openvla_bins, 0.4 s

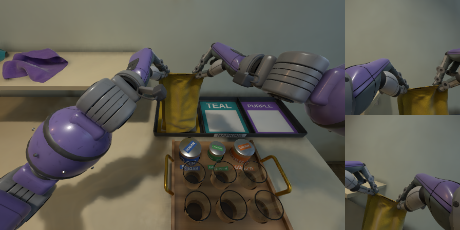R 76 -123 412, -51 21 83, -11 -98 18, 0, tips 15 40 125, 24 49 125, 7 51 127, -10 43 56. L -24 -124 412, 47 -2 88, 21 97 -9, 0, tips 14 -43 124, 23 -48 125, 6 -50 126, -10 -43 56. Base. Head 0 46. Camera 1294, 0 -70 -72

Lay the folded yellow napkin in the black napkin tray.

129 122 159 128 123 124 0 128 128 128 128 128 128 128 128 128 128 128 128 129 123 159 138 108 114 0 128 128 128 128 128 128 128 128 128 128 128 128 128 128 128 128 128
